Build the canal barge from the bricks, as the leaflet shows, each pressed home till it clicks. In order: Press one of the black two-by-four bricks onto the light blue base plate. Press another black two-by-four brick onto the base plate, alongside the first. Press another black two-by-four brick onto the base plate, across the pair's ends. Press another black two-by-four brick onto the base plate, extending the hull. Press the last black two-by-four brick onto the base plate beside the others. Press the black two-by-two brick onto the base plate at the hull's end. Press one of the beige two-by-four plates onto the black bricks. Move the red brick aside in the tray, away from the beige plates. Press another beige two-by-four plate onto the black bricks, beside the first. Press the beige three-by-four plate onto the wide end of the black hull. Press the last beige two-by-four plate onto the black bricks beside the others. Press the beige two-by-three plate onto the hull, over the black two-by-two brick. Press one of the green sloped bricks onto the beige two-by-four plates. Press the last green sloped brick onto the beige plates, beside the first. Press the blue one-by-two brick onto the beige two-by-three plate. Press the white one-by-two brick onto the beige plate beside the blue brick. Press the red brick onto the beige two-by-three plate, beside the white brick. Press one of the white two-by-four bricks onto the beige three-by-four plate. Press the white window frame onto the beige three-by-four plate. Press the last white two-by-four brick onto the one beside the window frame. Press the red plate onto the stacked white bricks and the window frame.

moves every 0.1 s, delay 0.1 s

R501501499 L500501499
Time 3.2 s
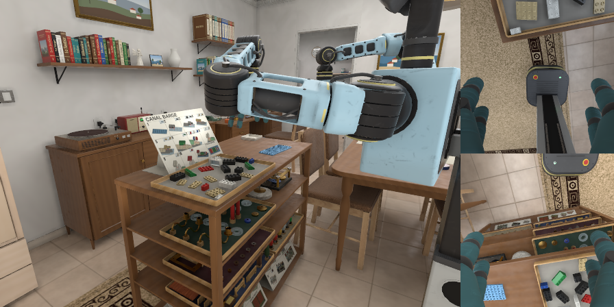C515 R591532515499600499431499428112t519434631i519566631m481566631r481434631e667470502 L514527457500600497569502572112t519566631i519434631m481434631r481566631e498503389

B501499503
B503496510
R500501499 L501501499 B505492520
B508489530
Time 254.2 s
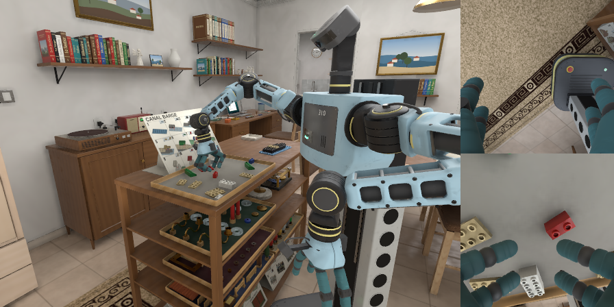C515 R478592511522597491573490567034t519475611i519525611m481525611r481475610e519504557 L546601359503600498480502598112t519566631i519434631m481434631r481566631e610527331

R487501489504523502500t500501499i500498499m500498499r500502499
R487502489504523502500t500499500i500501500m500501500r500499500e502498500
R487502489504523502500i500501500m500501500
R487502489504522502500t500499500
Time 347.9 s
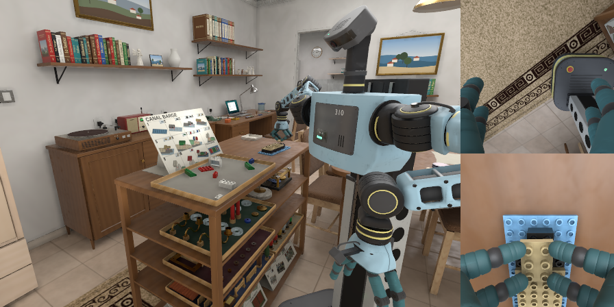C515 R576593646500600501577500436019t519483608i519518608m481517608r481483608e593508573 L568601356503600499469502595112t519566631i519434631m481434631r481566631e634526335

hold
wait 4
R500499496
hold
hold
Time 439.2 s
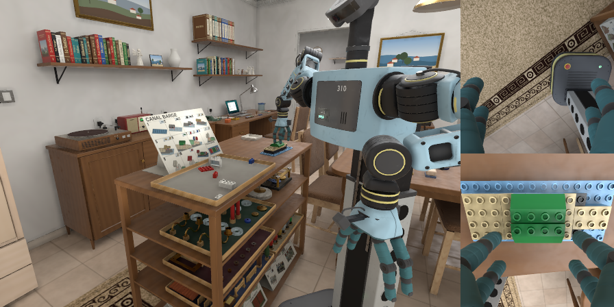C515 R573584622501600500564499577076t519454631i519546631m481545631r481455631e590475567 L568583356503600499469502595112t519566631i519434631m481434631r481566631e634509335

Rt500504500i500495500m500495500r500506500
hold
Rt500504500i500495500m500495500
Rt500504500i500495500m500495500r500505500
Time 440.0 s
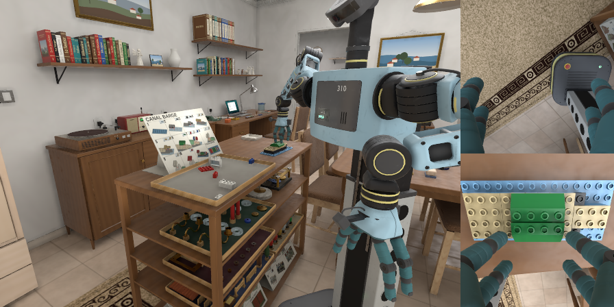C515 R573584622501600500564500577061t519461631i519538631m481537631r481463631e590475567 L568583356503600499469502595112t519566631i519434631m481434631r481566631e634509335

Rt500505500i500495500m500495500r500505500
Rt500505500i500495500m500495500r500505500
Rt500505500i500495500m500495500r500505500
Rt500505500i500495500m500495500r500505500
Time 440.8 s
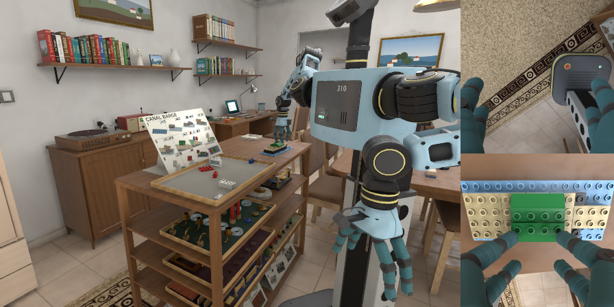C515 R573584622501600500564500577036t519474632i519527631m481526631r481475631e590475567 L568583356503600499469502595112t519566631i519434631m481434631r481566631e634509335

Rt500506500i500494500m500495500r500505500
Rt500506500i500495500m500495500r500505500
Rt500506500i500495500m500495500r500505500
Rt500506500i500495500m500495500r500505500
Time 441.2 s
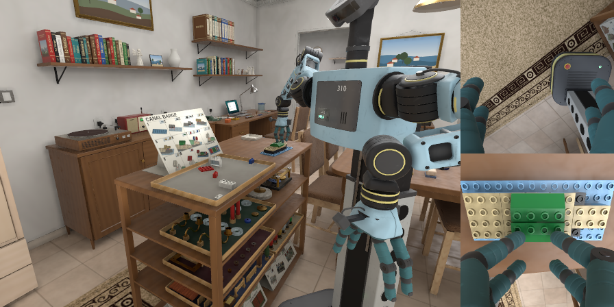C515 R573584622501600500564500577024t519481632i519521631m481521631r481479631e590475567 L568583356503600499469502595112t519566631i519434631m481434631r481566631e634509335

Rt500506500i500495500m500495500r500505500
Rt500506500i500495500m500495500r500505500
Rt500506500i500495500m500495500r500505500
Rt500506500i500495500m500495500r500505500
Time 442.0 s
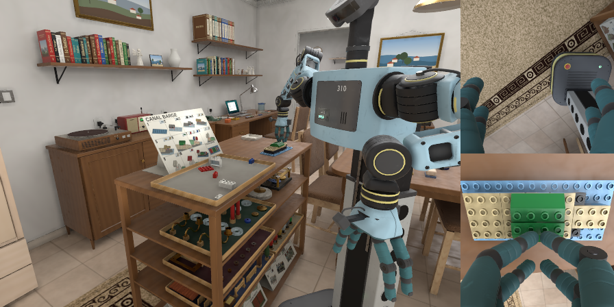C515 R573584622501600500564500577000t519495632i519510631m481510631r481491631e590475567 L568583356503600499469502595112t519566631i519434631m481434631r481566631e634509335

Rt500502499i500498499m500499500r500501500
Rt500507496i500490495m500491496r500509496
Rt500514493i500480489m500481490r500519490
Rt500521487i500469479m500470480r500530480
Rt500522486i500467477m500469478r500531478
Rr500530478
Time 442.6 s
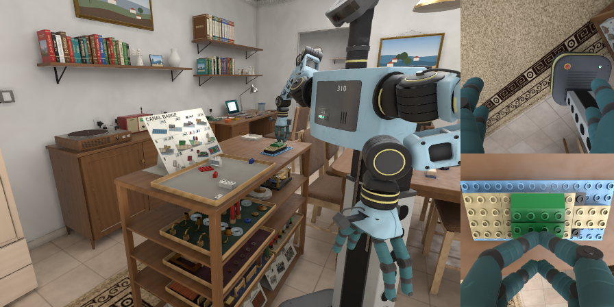C515 R573584622501600500564500577000t519497630i519507631m481505630r481496630e590475567 L568583356503600499469502595112t519566631i519434631m481434631r481566631e634509335

R500503497i500468478
R500507496
R500509496
R499510497
R499511497
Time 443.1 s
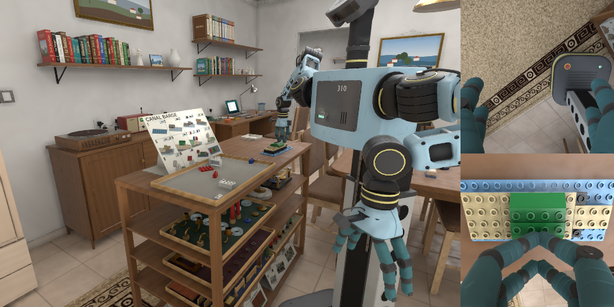C515 R573585622500600501564499577000t519497630i519507630m481505630r481496630e590476567 L568583356503600499469502595112t519566631i519434631m481434631r481566631e634509335

R499512497
R499512497
R499512496
R499512496
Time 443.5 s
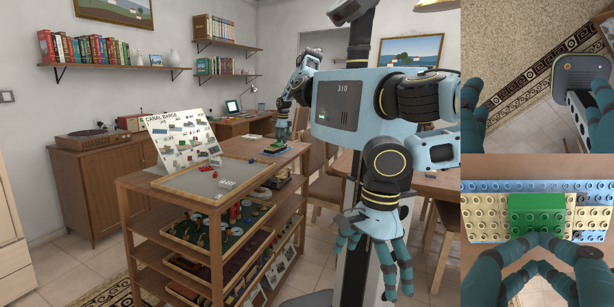C515 R573586622500600502564499577000t519497630i519506630m481505630r481496630e590476568 L568583356503600499469502595112t519566631i519434631m481434631r481566631e634509335

R499513496
R498514497t500521487
hold
R498514497
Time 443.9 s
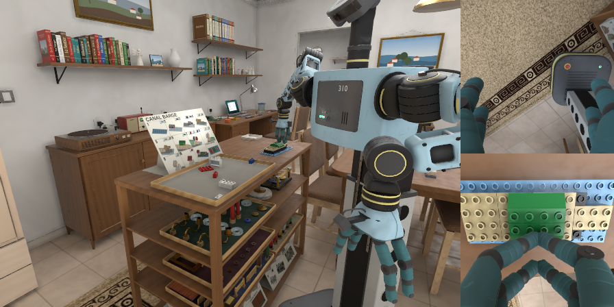C515 R574586622499600503564498577000t518497630i519506629m481505630r481496630e590477568 L568583356503600499469502595112t519566631i519434631m481434631r481566631e634509335

R498515497
hold
Ri500470480
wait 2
R498513497
R498511497
R498507497
R497501496
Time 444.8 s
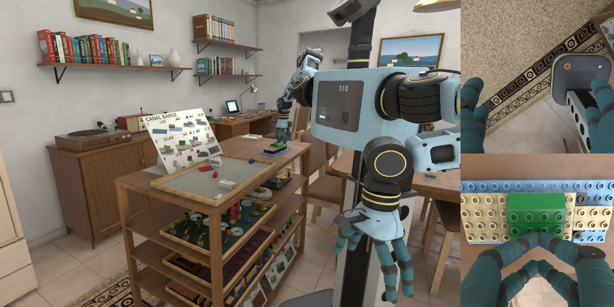C515 R574586622499600503564499577000t518497630i519506629m481505630r481496630e590477568 L568583356503600499469502595112t519566631i519434631m481434631r481566631e634509335

R496494495498502498500
R494488492498504499500
R489483487499507499500
R485480480499509499500t500520488m500470479r500529479
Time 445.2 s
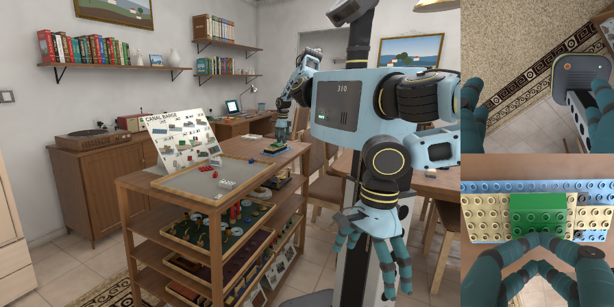C515 R573585622500600501565499576000t518497630i519507630m481505630r481496630e590475567 L568583357503600498469503595112t519566631i519434631m481434631r481566631e634509335

R480482473500512499500t500514492i500476486m500477486r500522486
R476487469500515500500t500501498i500492496m500494496r500506496
R472492468500519500500t500491501i500504501m500506500r500493500
R470494467499522500500t500491501i500505501m500507501r500492501
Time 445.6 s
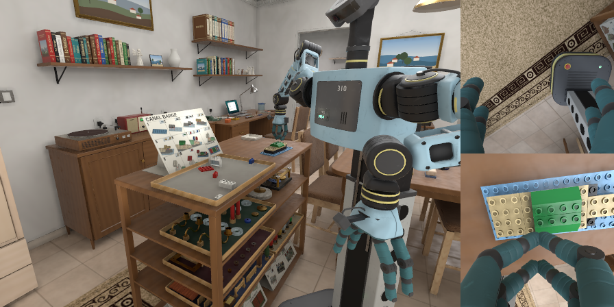C515 R566579614501600501575499566000t518495630i519507630m481506630r481494630e585466562 L568583356503600499469502595112t519566631i519434631m481434631r481566631e634509335

R469496466499523500500t500491501i500508501m500508501r500491501
R469498465499524500500t500493501i500507501m500507501r500493501
R469500464500524500500i500506500m500505500r500495500
R469501464500524500500t500496500i500505500m500505500r500495500
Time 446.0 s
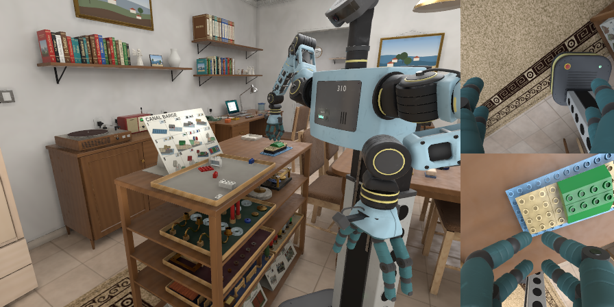C515 R558578605501600500587499548011t518486631i519513631m481513631r481486631e579462560 L568583356503600498469502595112t519566631i519434631m481434631r481566631e634509335

R470502464500524500500t500497500
R470502464500524501500t500496500i500504500m500505500r500496500
R470503465499524501500m500503500r500497500
R471504464499524500500t500496500i500504500m500504500r500496500e499502502
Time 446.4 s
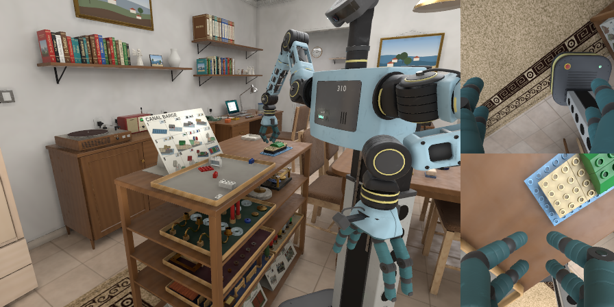C515 R548578594501600501598498521022t518481631i519519631m481519631r481481631e567457554 L568583356503600498469502595112t519566631i519434631m481434631r481566631e634509336

R471505465499524500500e503504505
R470505466500524500500t500496500i500504500m500504500r500496500
R470506466500524500500
R470506465500524500500 L499502498
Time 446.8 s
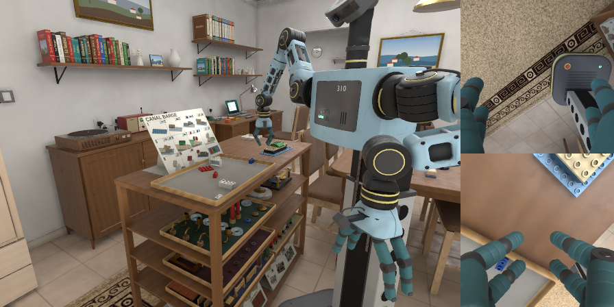C515 R540579584502600500600498498029t518477631i519522631m481522631r481478631e565457554 L568583356503600498469502595112t519566631i519434631m481434631r481566631e634509336

R469507465500524501500
R471508466500523501500e479503497
R472509469500522501500
R475510471500520500500
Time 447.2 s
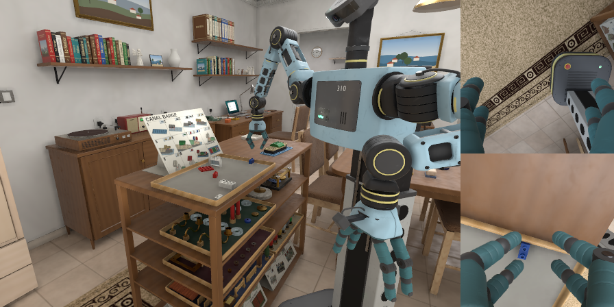C515 R531581574502600500596498473032t518476631i519524631m481524631r481476631e555456550 L568583356503600498469502595112t519566631i519434631m481434631r481566631e634509336

R478511474499517500500
R481513478499514500500
R485514482499510501500
R489514487500507501500
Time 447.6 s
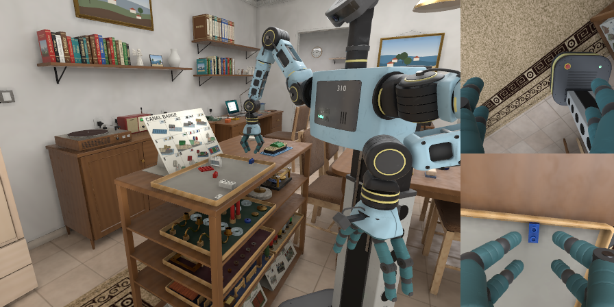C515 R524584566502600499589498454032t518476631i519524631m481524631r481476631e546457547 L568583356503600498469502595112t519566631i519434631m481434631r481566631e634509336

R493511491
R496508495
R497505497
R498503498
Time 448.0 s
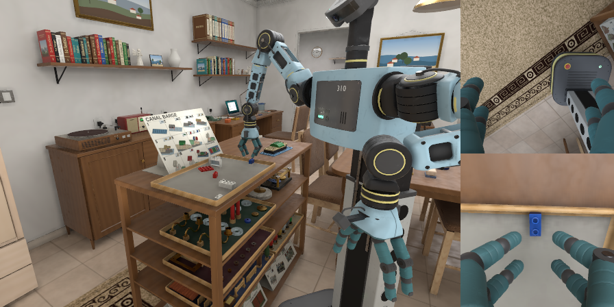C515 R522587563501600499586499449032t518476631i519524631m481524631r481476631e541460547 L568583356503600498469502595112t519566631i519434631m481434631r481566631e635509336

hold
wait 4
R498502499
hold
hold
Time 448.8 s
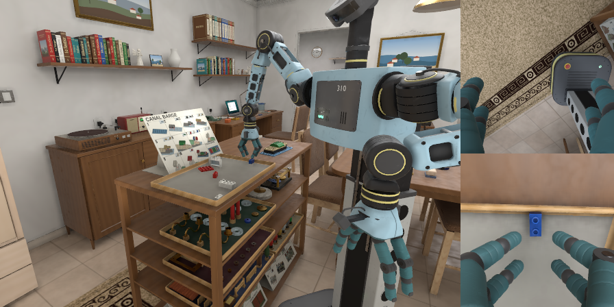C515 R522588563501600499586499449032t518476631i519524631m481524631r481476631e541460547 L568583356503600499469502595112t519566631i519434631m481434631r481566631e634509336

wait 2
R499501499
R500502500
R500505501
R500508501
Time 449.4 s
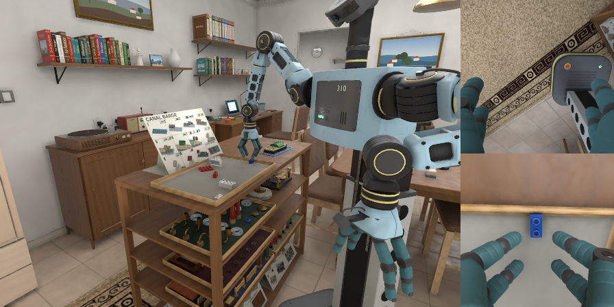C515 R522589564501600499586499449032t518476631i519524631m481524631r481476631e541461547 L568583356503600499469502595112t519566631i519434631m481434631r481566631e634509336

R499511501501500500500
R499513500
R498514499
R498514499
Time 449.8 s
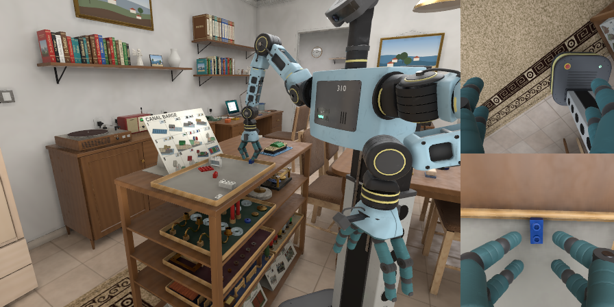C515 R522592564501600499586499449032t518476631i519524631m481524631r481476631e539463549 L568583356503600499469502595112t519566631i519434631m481434631r481566631e634509336

R498513499
R499513499
R499510498
R499508498
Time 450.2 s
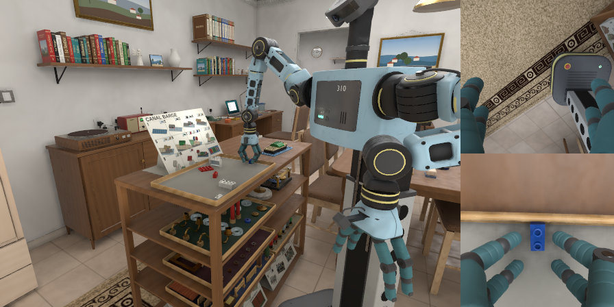C515 R522596565501600499586499449032t518476631i519524631m481524631r481476631e536467551 L568583356503600499469502595112t519566631i519434631m481434631r481566631e635509336

hold
hold
hold
hold
Rt500512500i500488500m500488500r500512500
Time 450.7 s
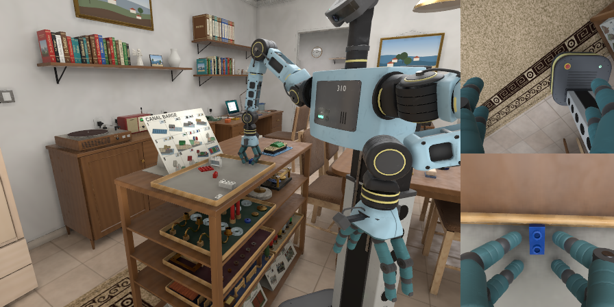C515 R522597564501600499586499449032t518476631i519524631m481524631r481476631e535467551 L568583356503600499469502595112t519566631i519434631m481434631r481566631e635509336

Rt500504499i500495499m500494499r500506499
Rt500512496i500483494m500483494r500517494
Rt500506500i500495500m500495500r500505500
Rt500503501i500498501
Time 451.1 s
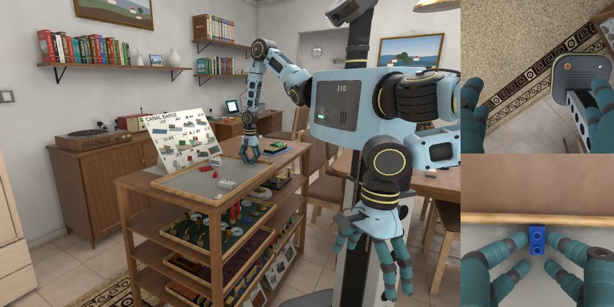C515 R522597564501600499586499449013t519485630i519514629m481513629r481487629e535467551 L568583356503600499469502595112t519566631i519434631m481434631r481566631e635509336

Rt500496501i500505502m500501502r500499502
Rt500505497i500489495m500491496r500508496
Rt500514493i500478489m500480489r500520489
Rt500520491i500472486m500475486r500525486
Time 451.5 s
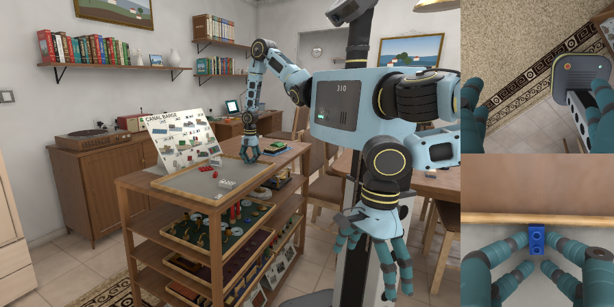C515 R522597564501600499586499449011t518486630i519513629m481506628r481494628e535467551 L568583356503600499469502595112t519566631i519434631m481434631r481566631e634509336

hold
Ri500474486
Ri500474486
Rt500517493i500475487m500482490r500518490
R498501498t500516493m500483490
R497500497i500476488m500483491r500517491
R496500494
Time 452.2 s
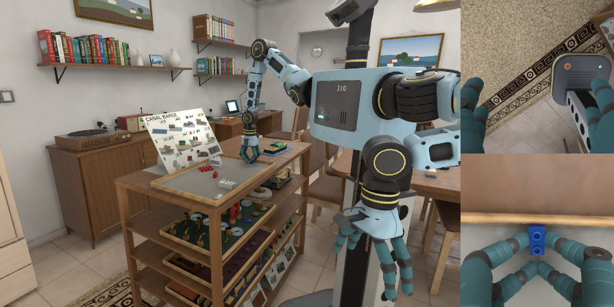C515 R522597564501600499586499449009t518487630i519513630m481505627r481495627e535467551 L568583356503600499469502595112t519566631i519434631m481434631r481566631e635509336

R494499491t500514494i500477489m500485492r500515492
R493500488i500478489
R491500486t500513495i500479490m500486493r500514493
R491501485r500513493
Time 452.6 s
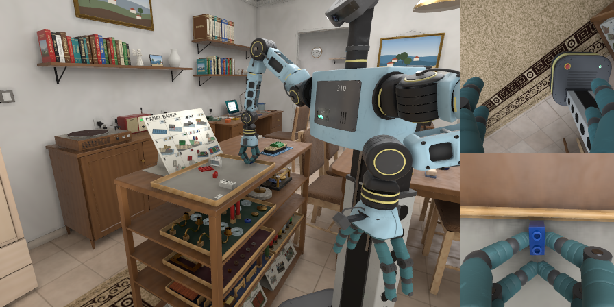C515 R521597563501600499586499449010t518487630i519513630m481505628r481495628e534467549 L568583356503600498469502595112t519566631i519434631m481434631r481566631e635509336

R490501485i500480490m500487493
R492502486t500513495i500480491
R493502488t500512495i500481491m500488493r500512493
R495503491m500488494r500512494
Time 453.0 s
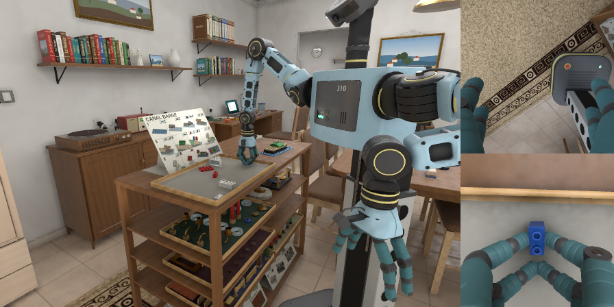C515 R518597559501600500586499449010t518487630i519513630m481505628r481495628e531467546 L568583356503600498469502595112t519566631i519434631m481434631r481566631e635509336

Ri500482492m500489494r500511494
R497502497t500506498i500490496m500494497r500506497
R497502498t500500501i500499500m500499500r500501500
Rt500498500i500502500m500502500r500498500
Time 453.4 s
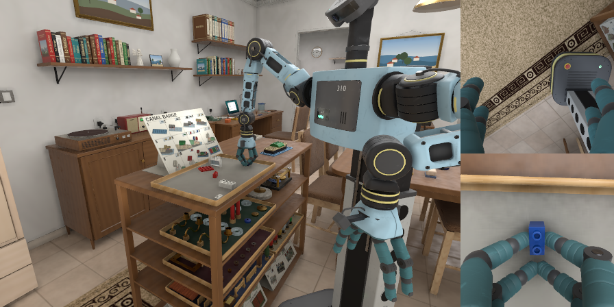C515 R517597557501600499586499449011t519486630i519514630m481506628r481494628e530467545 L568583356503600499469502595112t519566631i519434631m481434631r481566631e635509336

R498502498t500496500i500504500m500504500r500496500
Rt500489500i500511500m500513501r500487501
Rt500481500i500520500m500522502r500478502
Rt500486500i500515500m500521502r500479502
Rt500492500i500509500
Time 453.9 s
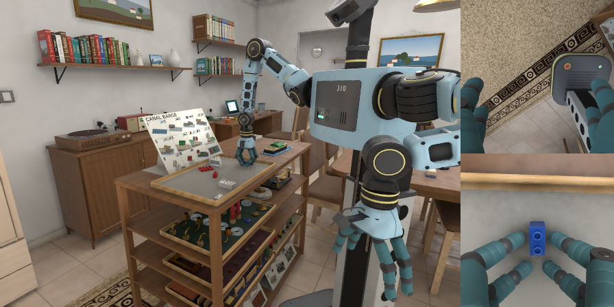C515 R517598557501600499586499449032t519475631i519523631m481517630r481483629e530468545 L568583356503600498469502595112t519566631i519434631m481434631r481566631e634509336

Rm500508501r500492501
hold
hold
hold
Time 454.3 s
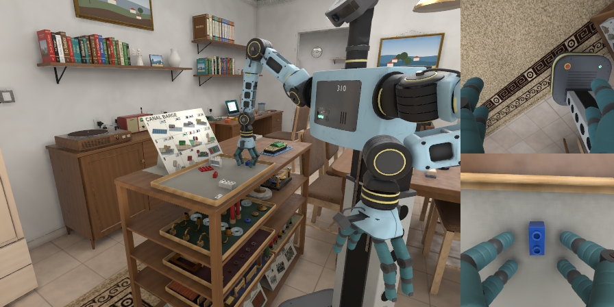C515 R517598557501600499586499449048t519468631i519532631m481532631r481468631e530468545 L568583356503600499469502595112t519566631i519434631m481434631r481566631e635509336

R498499499501501500500
R498498499501503500500
R498497499501505500500
R498497499500508500500
R497499500500511500500
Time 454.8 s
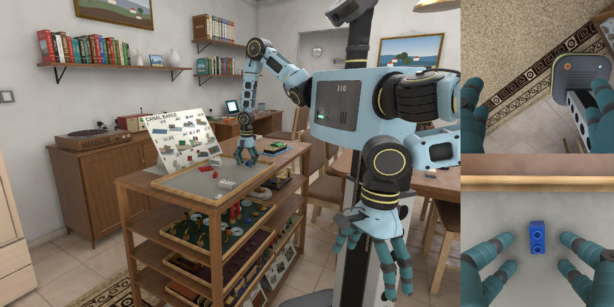C515 R517597557501600500584499446048t519468631i519532631m481532631r481468631e530467544 L568583356503600499469502595112t519566631i519434631m481434631r481566631e635509336

R497500500500515500500
R497501501500518500500
R497501501500521500500
R496501502500523500500
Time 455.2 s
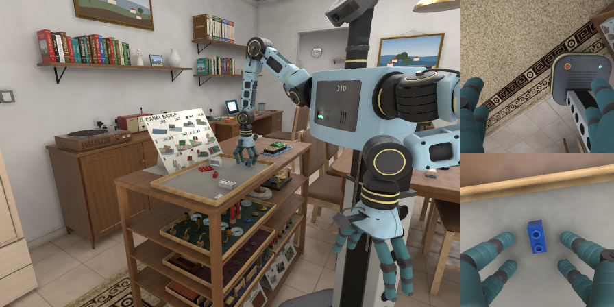C515 R516596557501600500575499433048t519468631i519532631m481532631r481468631e530467544 L568583356503600499469502595112t519566631i519434631m481434631r481566631e635509336

R496501502500524500500
R496500503501525500500
R496500503501525500500
R496500502500525500500
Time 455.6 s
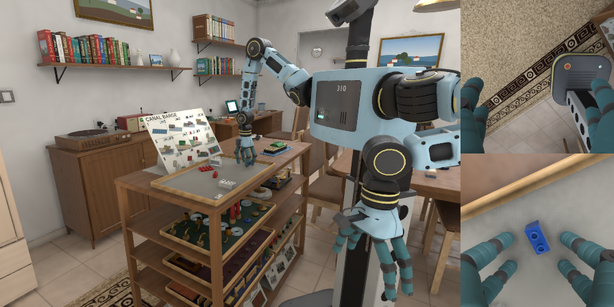C515 R516596559501600500555499416048t519468631i519532631m481532631r481468631e529467544 L568583356503600499469502595112t519566631i519434631m481434631r481566631e635509336

R496500502500525500500
R497500502500526500500
R498500503500526500500
R498500503501526500500
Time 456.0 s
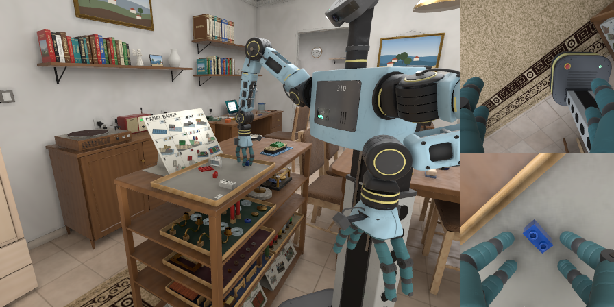C515 R515596560500600499530499404048t519468631i519532631m481532631r481468631e528467543 L568583356503600499469502595112t519566631i519434631m481434631r481566631e635509336

R498500503501525500500
R498501503501525500500
R498501503500525500500
R499501503500526500500
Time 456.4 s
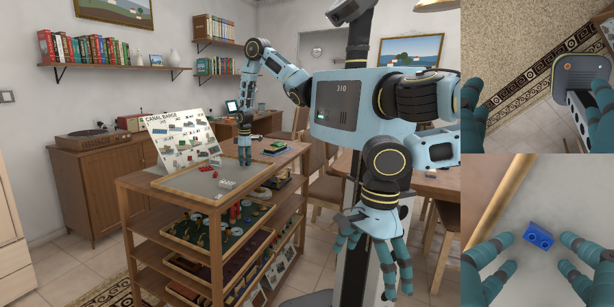C515 R515596561500600500502500400048t519468631i519532631m481532631r481468631e528467542 L568583356503600499469502595112t519566631i519434631m481434631r481566631e635509336

R499501503500526500500
R500500502500525500500
R500500502500524500500
R500500501500522500500
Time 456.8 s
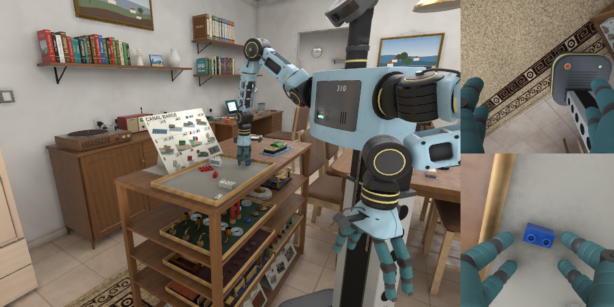C515 R516596562500600499475499403048t519468631i519532631m481532631r481468631e527468542 L568583356503600499469502595112t519566631i519434631m481434631r481566631e635509336

R500501501501519500500
R499502501501516500500
R499503501500513500500
R499503500500509500500
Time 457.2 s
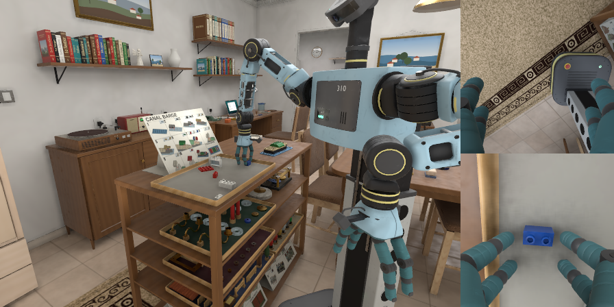C515 R516596563500600500455500411048t519468631i519532631m481532631r481468631e526468541 L568583356503600499469502595112t519566631i519434631m481434631r481566631e635509336

R499504500500506500500
R499503499
hold
hold
